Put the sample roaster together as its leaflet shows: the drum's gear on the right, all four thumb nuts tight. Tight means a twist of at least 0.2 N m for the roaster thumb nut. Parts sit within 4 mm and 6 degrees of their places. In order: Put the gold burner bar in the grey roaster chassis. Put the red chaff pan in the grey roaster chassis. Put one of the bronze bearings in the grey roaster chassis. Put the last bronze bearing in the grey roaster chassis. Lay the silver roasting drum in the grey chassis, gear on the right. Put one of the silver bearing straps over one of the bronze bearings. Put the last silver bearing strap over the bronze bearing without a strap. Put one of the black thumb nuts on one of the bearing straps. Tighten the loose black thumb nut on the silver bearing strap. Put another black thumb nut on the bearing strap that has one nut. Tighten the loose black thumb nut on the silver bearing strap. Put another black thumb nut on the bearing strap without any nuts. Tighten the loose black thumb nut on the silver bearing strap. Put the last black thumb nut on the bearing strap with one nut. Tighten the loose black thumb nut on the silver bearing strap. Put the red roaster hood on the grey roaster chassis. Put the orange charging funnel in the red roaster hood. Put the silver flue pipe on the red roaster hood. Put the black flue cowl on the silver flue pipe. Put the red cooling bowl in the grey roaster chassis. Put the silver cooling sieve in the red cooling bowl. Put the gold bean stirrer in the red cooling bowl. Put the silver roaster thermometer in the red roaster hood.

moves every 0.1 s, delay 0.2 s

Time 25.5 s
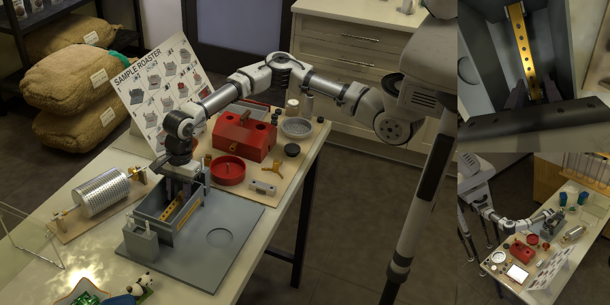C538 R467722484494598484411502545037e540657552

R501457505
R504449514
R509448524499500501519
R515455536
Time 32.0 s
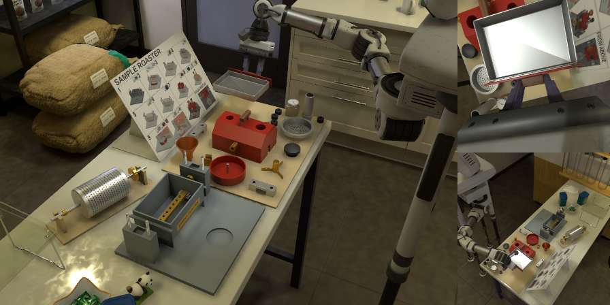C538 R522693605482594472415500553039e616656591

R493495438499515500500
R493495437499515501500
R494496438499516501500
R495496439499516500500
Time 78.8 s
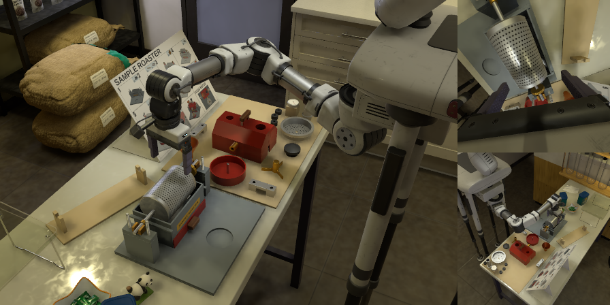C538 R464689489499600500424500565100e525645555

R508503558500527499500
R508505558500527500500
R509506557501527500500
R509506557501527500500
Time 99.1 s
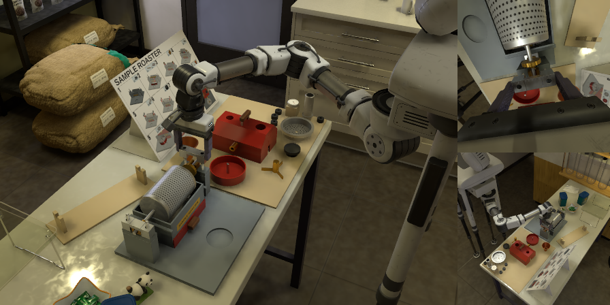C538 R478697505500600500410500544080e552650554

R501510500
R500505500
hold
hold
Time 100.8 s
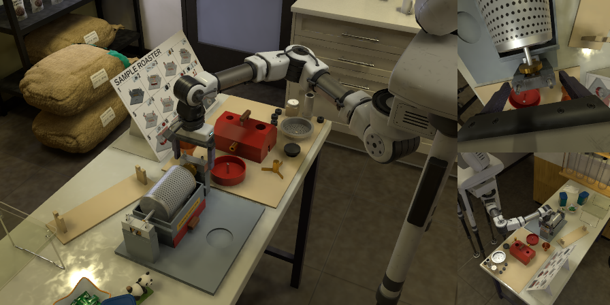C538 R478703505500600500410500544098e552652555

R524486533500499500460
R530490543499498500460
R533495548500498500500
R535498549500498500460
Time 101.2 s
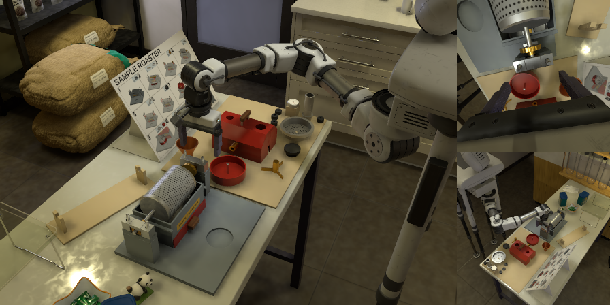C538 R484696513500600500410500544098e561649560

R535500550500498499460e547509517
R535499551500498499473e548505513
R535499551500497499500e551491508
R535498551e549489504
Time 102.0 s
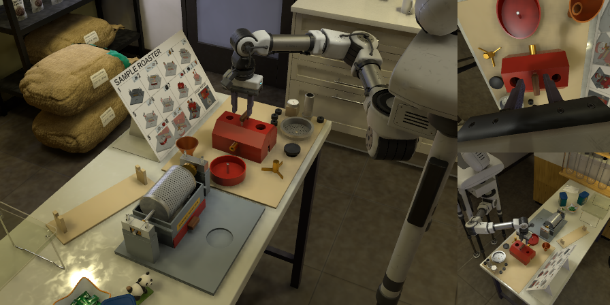C538 R515694556499600499407500538038e604650571

R534511551500498499500
R533516550500498500500
R532525546500498500500
R530533541
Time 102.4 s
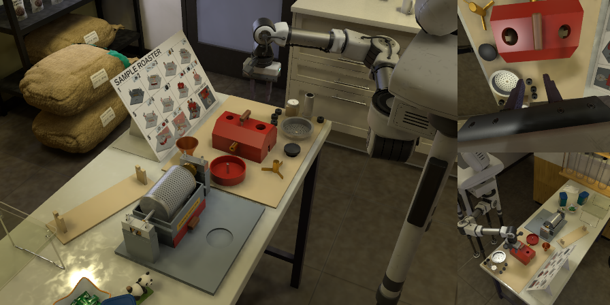C538 R531697579500600499406500535038e619653570

R522539532501499500500
R513540521501499500500
R505531510
R501520504
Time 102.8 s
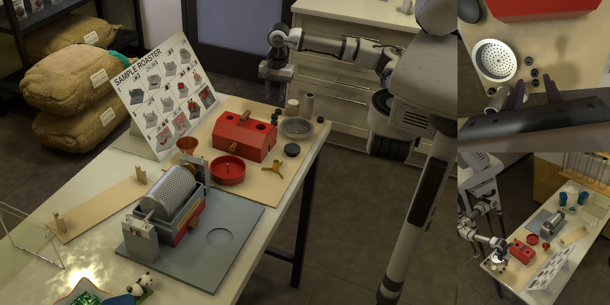C538 R543710597500600499405500532038e629661568

R500509501
hold
hold
hold
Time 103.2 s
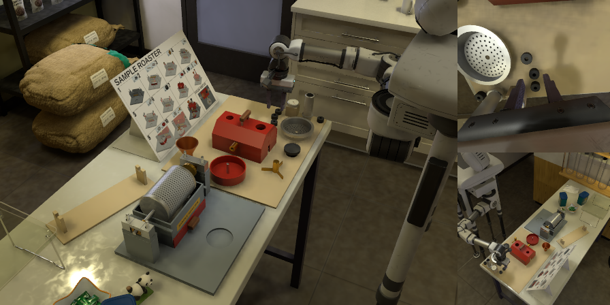C538 R545720599500600500405500532038e630666568

R499505501
R499511501
R499517501
R499521500
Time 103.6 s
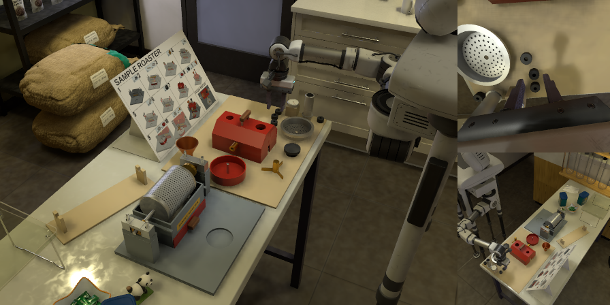C538 R545721600500600500405500532038e630666568

R500519500
R500513499
R501506499
R501502500
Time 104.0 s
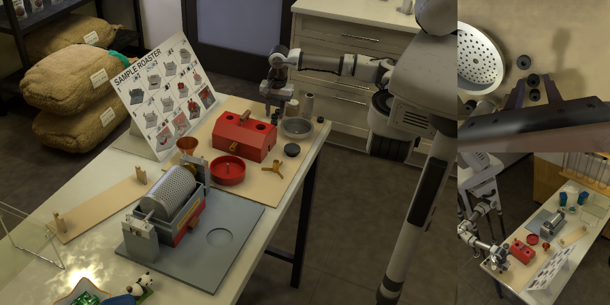C538 R544729600500600500405500532038e629670568

hold
R500500500500500500462
hold
hold
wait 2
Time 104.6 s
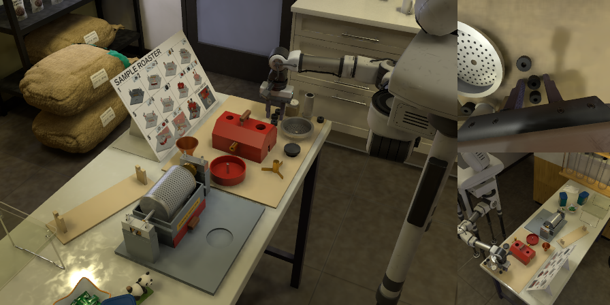C538 R545730600500600500405500532038e630671568

hold
hold
hold
R500493500
R500483500
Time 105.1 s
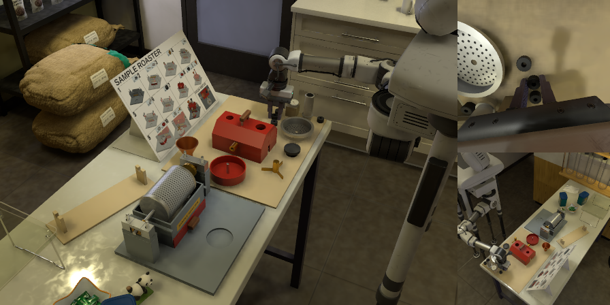C538 R545730600500600500405500532024e630671568

R499469499500499500500
R496457495500498500500
R490450484500495499500e494477501
R484449473500492499500e488478502
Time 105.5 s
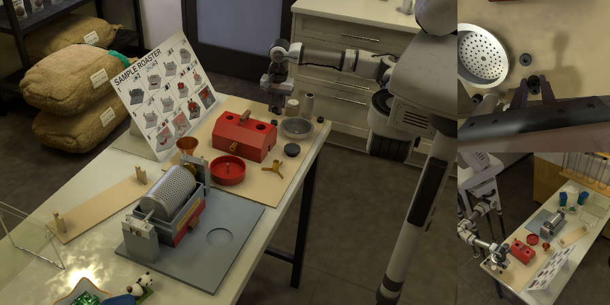C538 R544720599500600500405500531024e630667568

R477456464500490500500
R471465457499488500500
R468474453499486500500e475473501
R468483451500485500500e472473500
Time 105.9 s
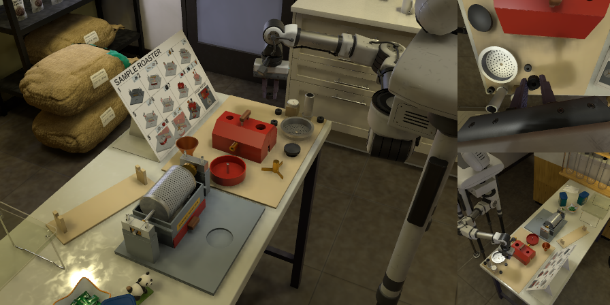C538 R536700586500600501402500519024e625657569

R467488450500485500500e469481500
R465490449499485500500e464490501
R465493448499485500500
R465495447500485500500
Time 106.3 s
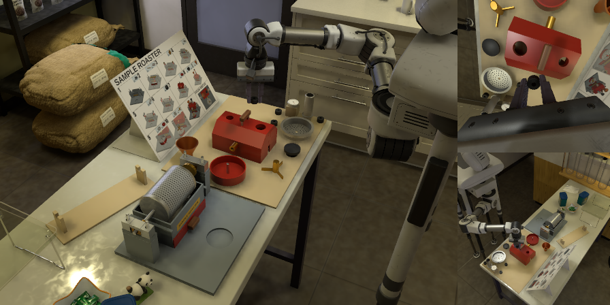C538 R521692565500600500400500496024e613647570

R465495447500485501500
R466495447500485501500
R466496447499484500500
R465496448499484500500
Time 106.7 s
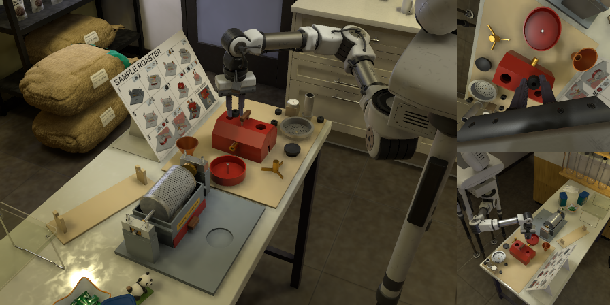C538 R506690542500600500404500473024e594644569

R463496447500485501500
R463496446500485501500
R465497446500485500500
R466498447500485500500
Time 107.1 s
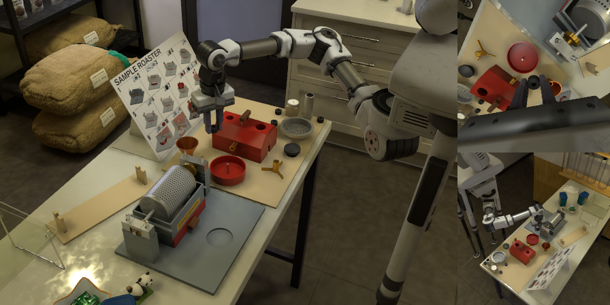C538 R490688519500600500413500451024e571643563

R466497448500484501500
R466496448500484501500
R465495447500485501500
R464495447500485501500
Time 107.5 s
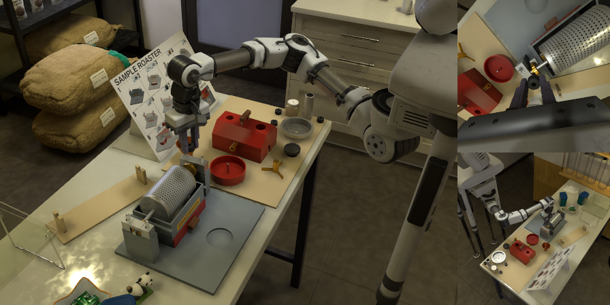C538 R474687496500600500427500432024e549642550

R464497449500485501500
R465499450500485501500
R465501449500485501500
R464503448500485501500
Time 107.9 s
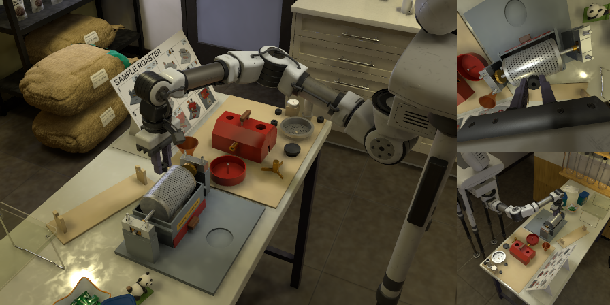C538 R458685473500600500444500417024e531642530

R468507453500486501500
R473510461500488501500
R483513477500493501500
R492514491500497501500
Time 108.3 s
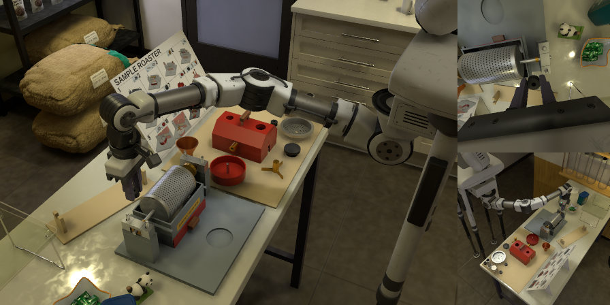C538 R444687452500600500463500407024e518644504

R497513499
R499510500
hold
R500502501
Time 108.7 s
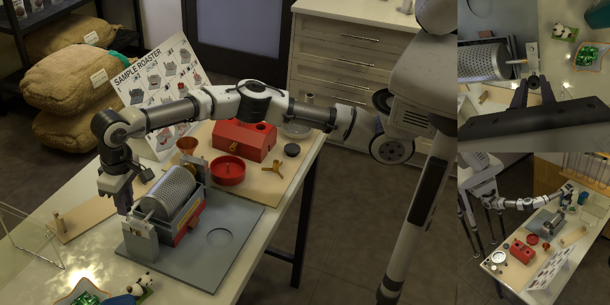C538 R441693447500600500468500405024e516647495

R500500501
hold
hold
hold
R501501499
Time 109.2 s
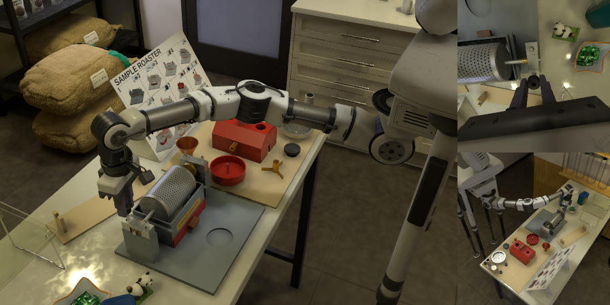C538 R441694447500600500468500405024e516648496

R501502499
R501504500
R501505500500498500500
R501504500500489500500
R500502500500479500500
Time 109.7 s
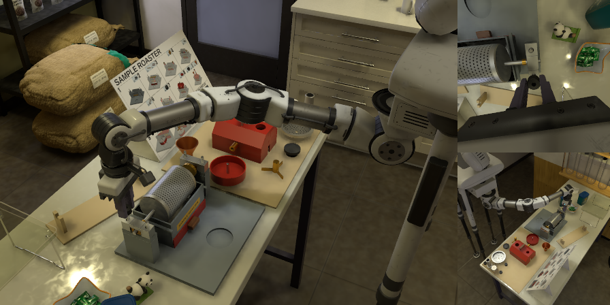C538 R441694447500600500468500405024e516649496

R500502500500473500500
R501503500500471500500
R501503500500470500500
R501503500500472499500
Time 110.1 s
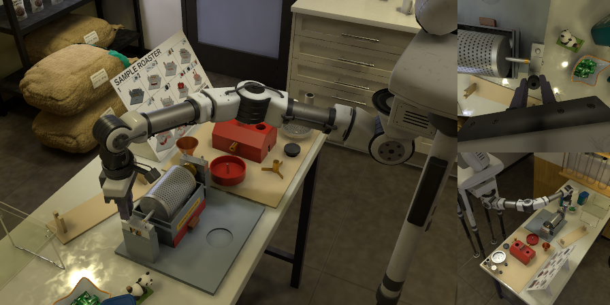C538 R441696447499600500495500400024e516649497

R501502500500483499500
R501501500500494500500
hold
hold
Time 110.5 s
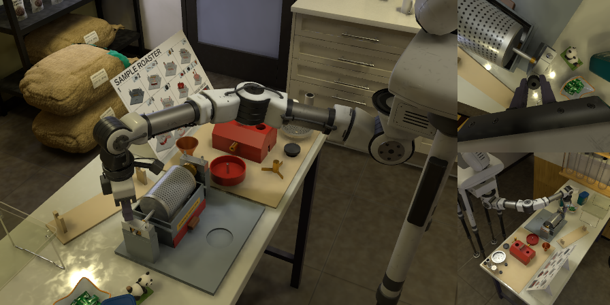C538 R441697447500600500532500405024e516650497

R501502500
R501505500
R501507500
R500507500500504499500
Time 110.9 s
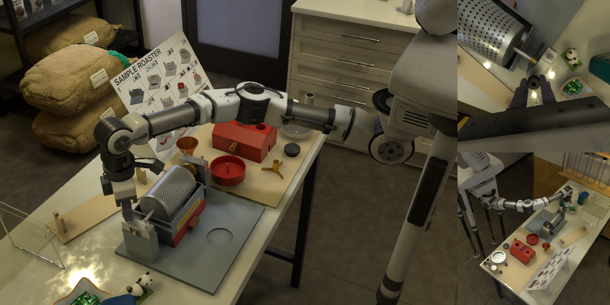C538 R441697447499600500533500406024e516650498

R501504500500525499500
R501502500500547499500
R501502500499556499500
R501502500499558500500
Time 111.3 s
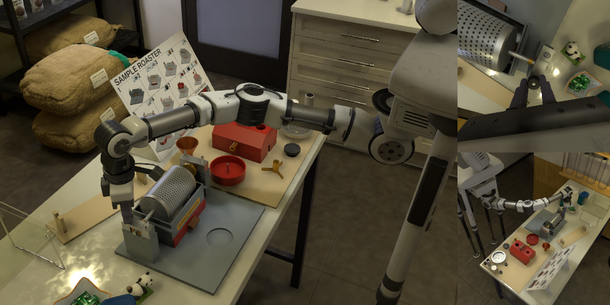C538 R441699447499600500509500400024e516651498

R501502500500559499500
R501502500499559499500
R501502500499559499500
R501502500499559499500
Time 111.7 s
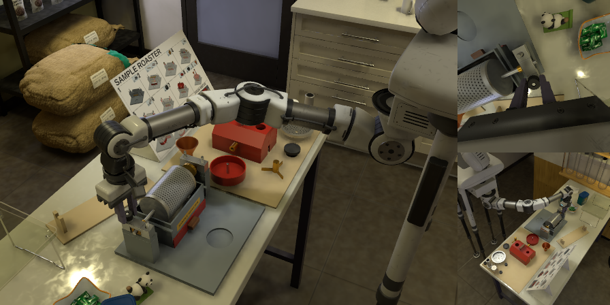C538 R441699447499600500430499429024e516650497

R501502500500559499500
R501502500500559499500
R501502501500559499500
R501502501500559499500
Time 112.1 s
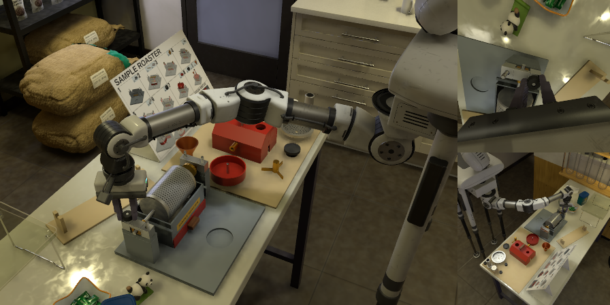C538 R441699447499600500400499508024e516649497

R502501501499559499500
R502501501499559499500
R501502501500559499500
R501502500500559499500
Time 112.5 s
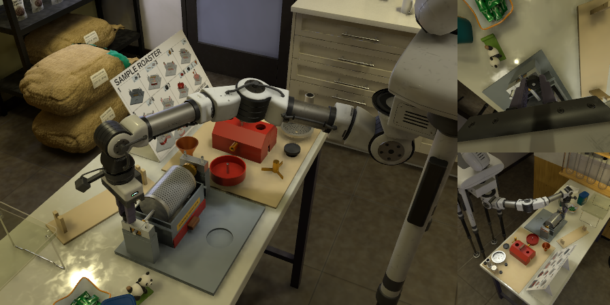C538 R441699447499600499442500581024e516648498

R501502500499559499500
R501501500499559499500
R501501500499559499500
R501501500499558499500
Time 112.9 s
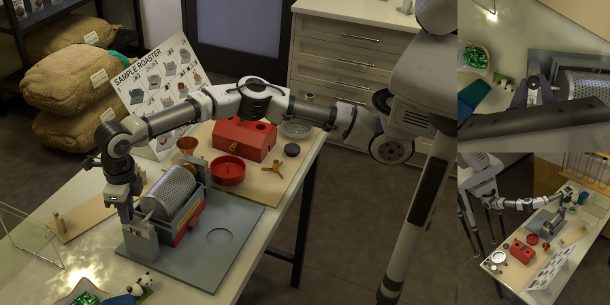C538 R441699447499600500525501597024e516647497

R501501500499558499500
R501501500499559499500
R501501500499559499500
R500501500499559499500
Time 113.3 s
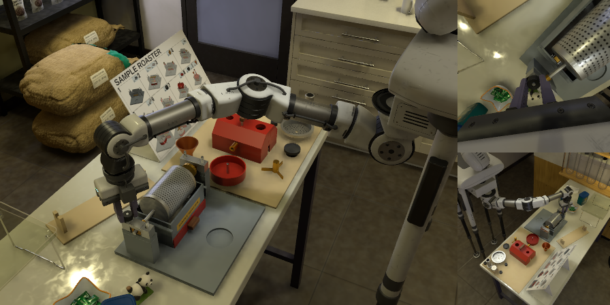C538 R441699447499600500590501543024e517645497

R500501500500559499500
R500501500500554500515
R500501500500533500507
R500501500499512499500
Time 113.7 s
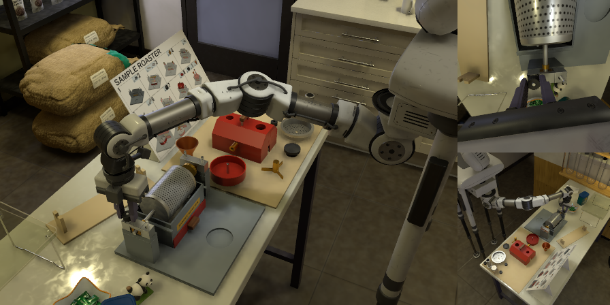C538 R441699447499600500591500458024e517643496

hold
R500500501500496500500
R500500500500476501500
R500500500500455501500
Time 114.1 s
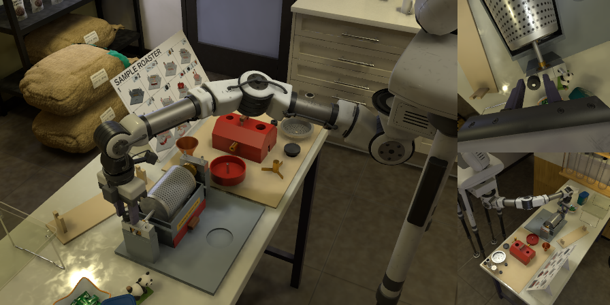C538 R441700447500600499581499442031e517642496

R500500500501446500500
R500500500501445500500
R500500499500445500500
R500499500500444501500
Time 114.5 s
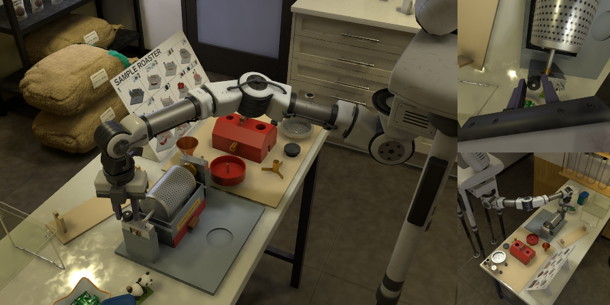C538 R441700447500600500600500503031e517644497

R500499500500444501500
R500500501500444500500
R500501500500445500500
R500500499500445501500
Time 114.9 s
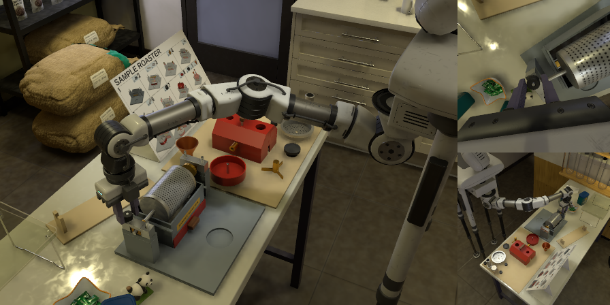C538 R441699447499600499564501577031e517646497

R500499499500444501500
R500500500501444500500
R500501500501444500500
R500500500500445500500
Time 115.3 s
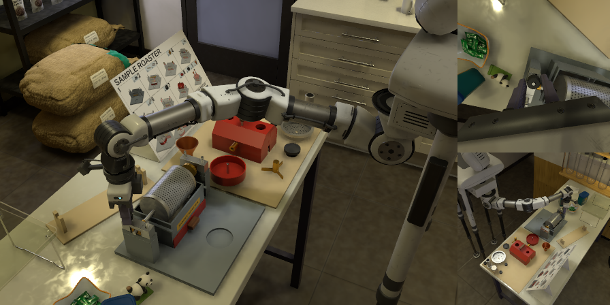C538 R441699447500600499485501599031e516647498

R500500500500445500500
R500500500500444501500
R500500500500444501500
R500500500500445500500
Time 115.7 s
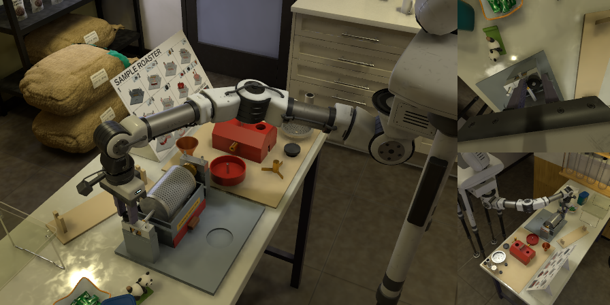C538 R441700447500600500416500555031e516649497

R500500500500445500500
R500500500500444500500
R500500500500444500500
R500500500500444500500
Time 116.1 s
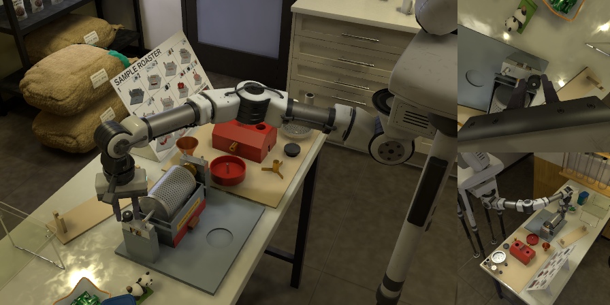C538 R441699447500600499403499474031e516650498

R500500500500445501500
R500500500500445501500
R500500500501444500500
R500500500501448500469
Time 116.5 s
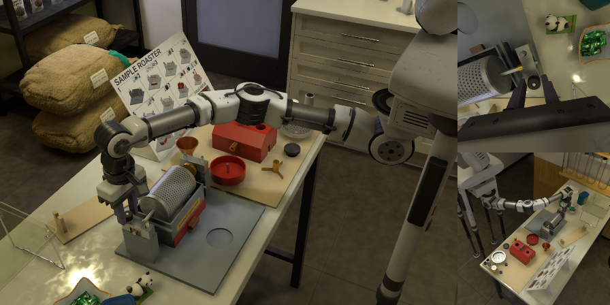C538 R441699447499600499455499411031e516651498

R500500500500467500500
R500500500500487500500
R500500500500497500500
hold
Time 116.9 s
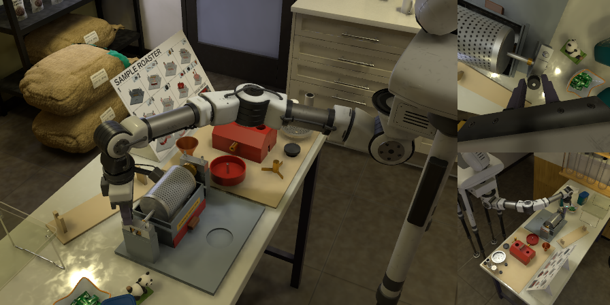C538 R441699447500600499515499401031e515652498

hold
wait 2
R500500500500523500500
R500500500500547500500
R500500500500555500500
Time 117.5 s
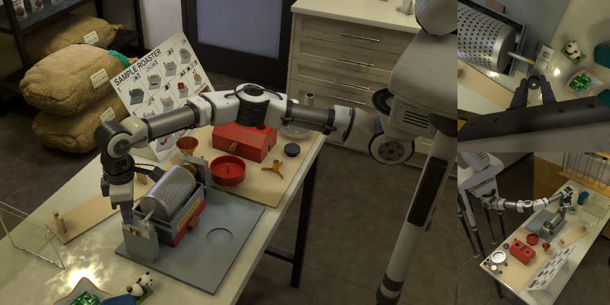C538 R441699447500600499516500401024e515652498

R500500500500555500500
R500500500499556500500
R501500500499556500500
R501500501500556499500
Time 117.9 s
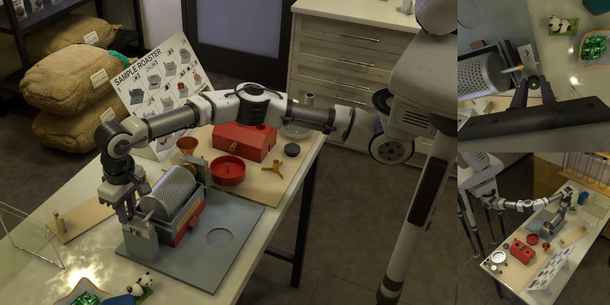C538 R441699447500600500443500418024e516651498

R500500501499556499500
R500500501499556500500
R501500501500556500500
R501500501500556499500
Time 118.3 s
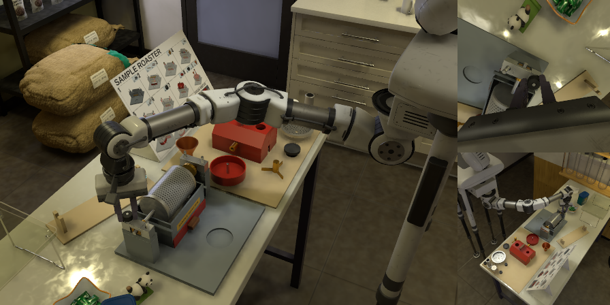C538 R441699447500600499401500488024e516650498

R501500501500556499500
R501500501500556499500
R501500501500556499500
R501500501499556499500
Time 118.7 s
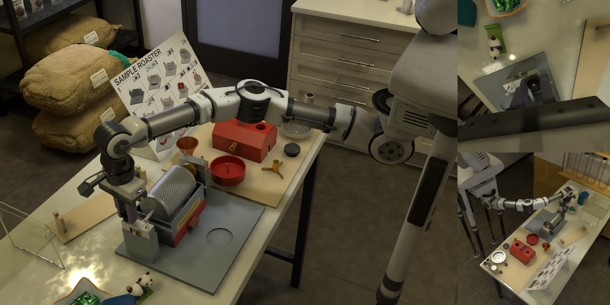C538 R441699447499600500425500567024e516649497

R501499501499556499500
R501499500499556499500
R502499500500556499500
R502499500499556499500
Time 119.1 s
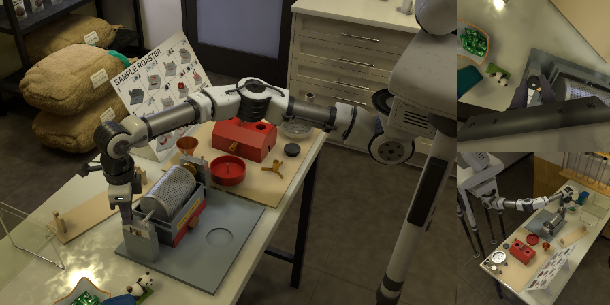C538 R441700447499600500501500600024e516647497

R501499500499555500500
R501499500500555500500
R501500500499556499500
R501499500499556499500
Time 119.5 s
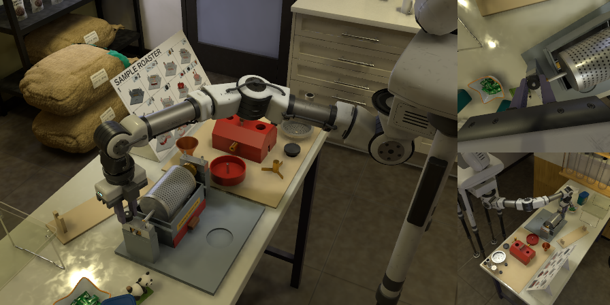C538 R441700447499600500575501566024e517646497

R501499500500556500500
R501499500500556500500
R501499500499552499514
R501499500499532499507
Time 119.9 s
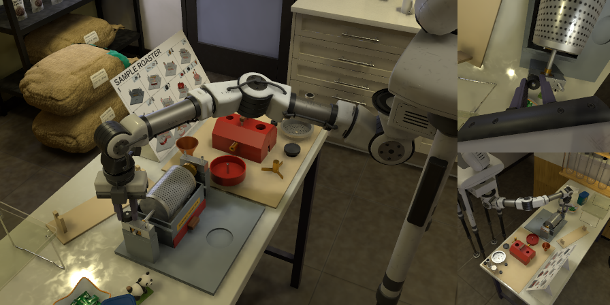C538 R441700447499600500599501488024e517644497

R501499500500511500500
R501499500500502500500
hold
hold
